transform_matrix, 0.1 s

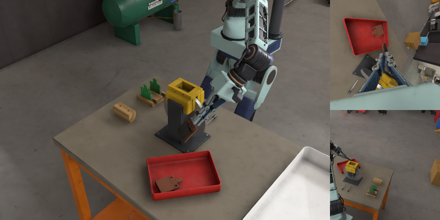R 654 340 1019, 55 -33 -77, 73 -27 63, 4. Camera 1369 983 1839, -51 -58 -63, -74 67 -2
matrix: 0.417 0.726 0.547 0.654 0.905 -0.273 -0.327 0.340 -0.088 0.631 -0.771 1.019; gripper: 0.004

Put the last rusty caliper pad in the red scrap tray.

matrix: 0.491 0.614 0.618 0.661 0.870 -0.309 -0.385 0.349 -0.045 0.727 -0.686 0.969; gripper: 0.000
